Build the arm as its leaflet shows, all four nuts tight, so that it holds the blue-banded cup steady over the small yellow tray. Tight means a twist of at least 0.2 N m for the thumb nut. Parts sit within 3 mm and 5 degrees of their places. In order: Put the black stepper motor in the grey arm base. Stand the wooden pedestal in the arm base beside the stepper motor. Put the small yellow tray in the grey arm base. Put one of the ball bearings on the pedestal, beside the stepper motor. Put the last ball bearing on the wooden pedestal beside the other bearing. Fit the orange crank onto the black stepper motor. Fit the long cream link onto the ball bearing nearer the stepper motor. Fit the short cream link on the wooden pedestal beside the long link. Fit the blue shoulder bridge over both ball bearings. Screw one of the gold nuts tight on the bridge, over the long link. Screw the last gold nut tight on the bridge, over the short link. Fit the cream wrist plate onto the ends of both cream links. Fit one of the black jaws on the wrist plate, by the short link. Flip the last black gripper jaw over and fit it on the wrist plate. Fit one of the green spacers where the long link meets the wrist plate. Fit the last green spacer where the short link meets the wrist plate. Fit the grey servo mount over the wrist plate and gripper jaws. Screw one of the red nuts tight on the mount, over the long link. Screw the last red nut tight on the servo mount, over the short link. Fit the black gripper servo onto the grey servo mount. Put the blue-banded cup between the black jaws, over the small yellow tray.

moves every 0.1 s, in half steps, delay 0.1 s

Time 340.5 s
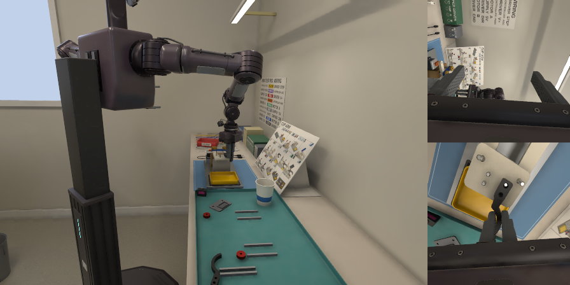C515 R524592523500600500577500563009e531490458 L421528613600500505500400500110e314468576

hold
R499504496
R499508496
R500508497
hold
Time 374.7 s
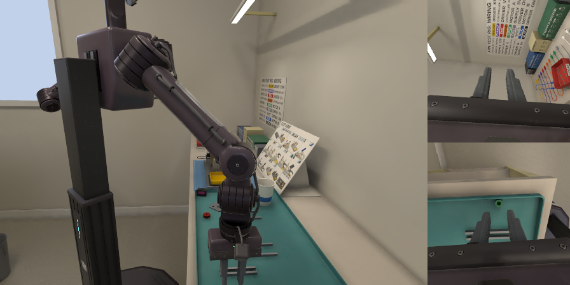C515 R517614361500600501401500488027e466493383 L432523609589500546500600500024e312527530

hold
R498498501
hold
R501502502
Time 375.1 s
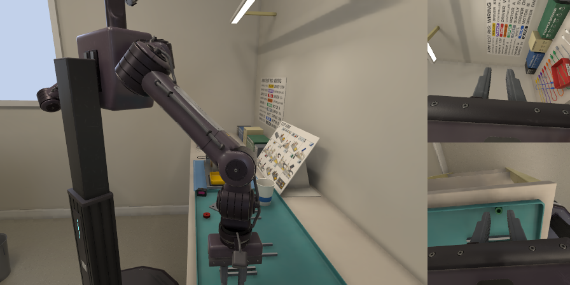C515 R516615359500600500400500491027e466496384 L431523610589500546500600500024e312527529

R500514503
R498528504498502501500
R498528504
R500520503499500498500
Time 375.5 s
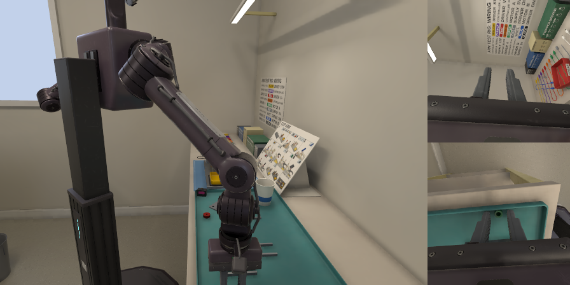C515 R516620359499600500400499492027e468499385 L432523610589500546500600500024e312527529

R500510503
hold
hold
R498498501500500500493
hold
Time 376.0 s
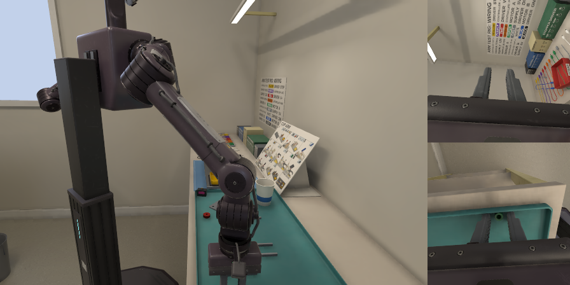C515 R516621359500600499400500491027e468500385 L432523610589500546500600500024e312527529

hold
hold
hold
R498498501500500500493
hold
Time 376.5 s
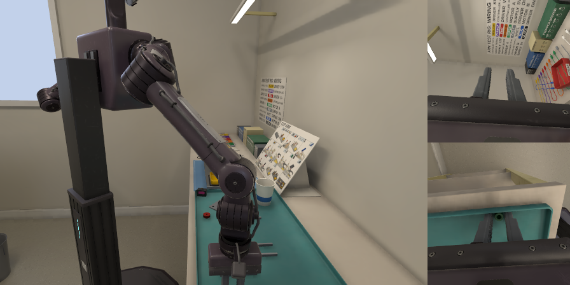C515 R516621359500600500400500491020e468500385 L432523610589500546500600500024e312527529

R498498501500500500495
hold
hold
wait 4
R498498504
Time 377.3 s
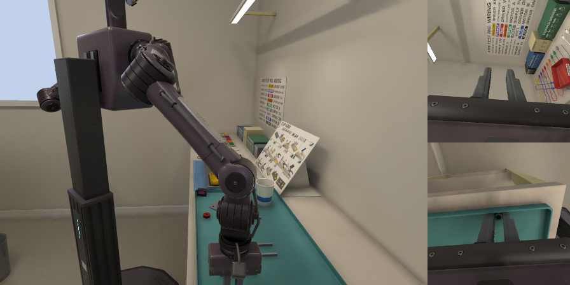C515 R516621359500600500400500491013e468500385 L432523610589500546500600500024e312527529

hold
R498498504
hold
hold
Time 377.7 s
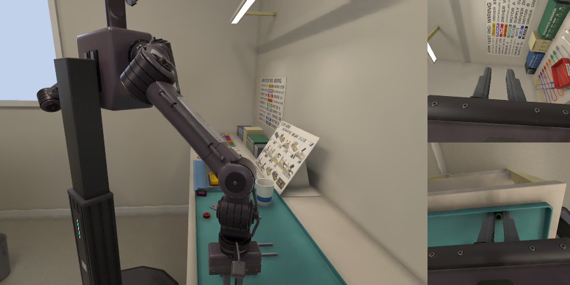C515 R516621360500600500400500491013e468500385 L432523610589500546500600500024e312527529

R498480501
R498460507
R495452532500494500500
R493456562500486500500
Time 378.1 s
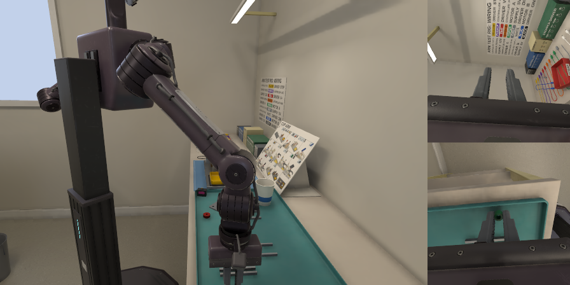C515 R516616361500600499400500491013e466497384 L432523609589500546500600500024e312527529

R492464589500482500500
R492470602500480500500
R493474606500478500500e497464497
R491476607501478502500e519456498
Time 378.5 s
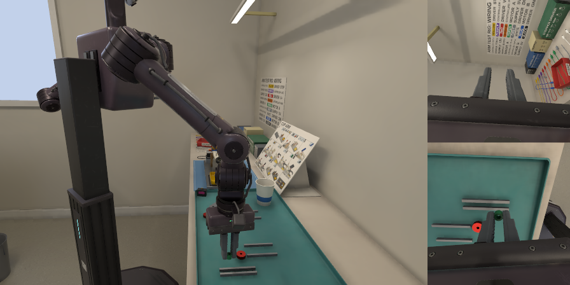C515 R515608380500600499403500477013e460489382 L431523610589500546500600500024e312527529

R491476607501478502500e527460501 Le502496499
R491476607500478500500
R490478608500478500500
R491476607503476500500
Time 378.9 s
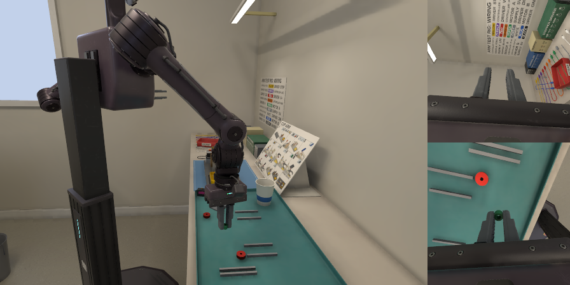C515 R513603407500600499409500458013e466481383 L432523610589500546500600500024e312527529

R491476607501476502500e532508505
R491476607500478500500
R491478607500478500500
R491480607501478502500
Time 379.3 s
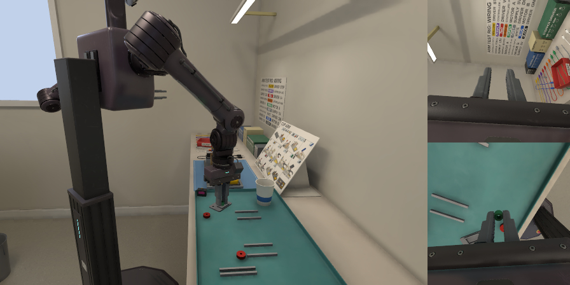C515 R511598428500600499416499445013e472482384 L432523610589500546500600500024e312527529

R491480607500478500500e577520522
R491480607500478500500e587522535
R493480606500478500500e605510554
R490482606500478500500e614502568
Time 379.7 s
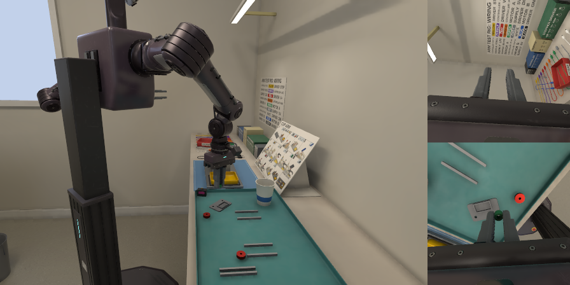C515 R510594451500600499427499432013e489485389 L432523610589500546500600500024e312527529

R490482608501478502500
R490482608501476502500
R490484608500476500500
R489484607500478500500
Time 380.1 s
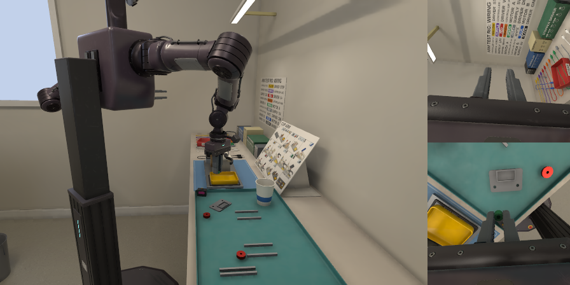C515 R508590475500600499440499420013e513486407 L432523610589500546500600500024e312527529

R489484607502478499500
R489486607503478500500
R490486606501478502500
R491486607500476500500e528492624
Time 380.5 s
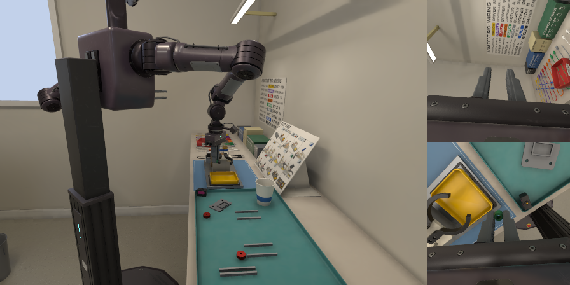C515 R506587502499600500456499410013e530486440 L432523610589500546500600500024e312527529

R490486608502476499500e515486624
R491486607502478499500e505482617
R490486606500478500500e497486608
R491488600500478500500e488494603
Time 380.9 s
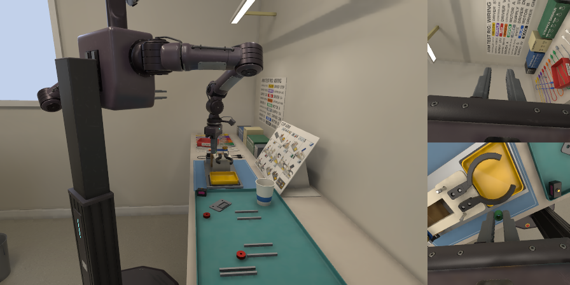C515 R504584526500600499473499404013e531483466 L432523610589500546500600500024e312527529

R493494580503482500500e486498575
R496502555503488500500
R497504525
hold
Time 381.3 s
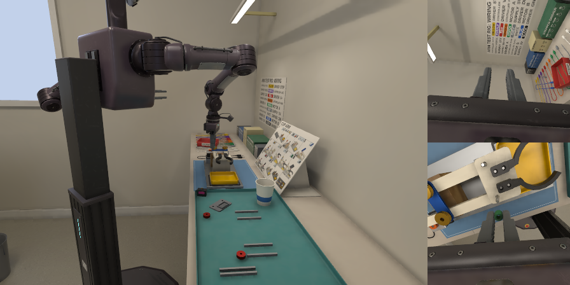C515 R503584539500600500482500402013e529483478 L431523610589500546500600500024e312527529

hold
hold
hold
hold
hold
